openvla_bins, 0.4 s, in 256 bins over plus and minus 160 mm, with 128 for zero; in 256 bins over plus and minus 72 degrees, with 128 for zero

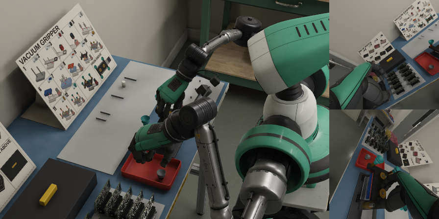R 18 13 1584, -12 66 74, -71 47 -53, 25, tips 15 28 124, 24 68 125, 6 67 125, -10 40 65, -22 39 59. L -26 117 1102, 0 75 66, 93 25 -27, 34, tips 15 -23 124, 24 -71 125, 7 -71 125, -10 -40 66, -21 -39 60. Base. Camera 1169, 0 -75 -66

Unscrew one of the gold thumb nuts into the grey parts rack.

128 128 128 128 118 119 16 129 135 126 127 125 128 128 126 127 128 128 126 129 128 126 128 128 128 128 128 128 89 128 128 128 128 128 128 128 128 128 128 128 128 128 128 128 128 128 128
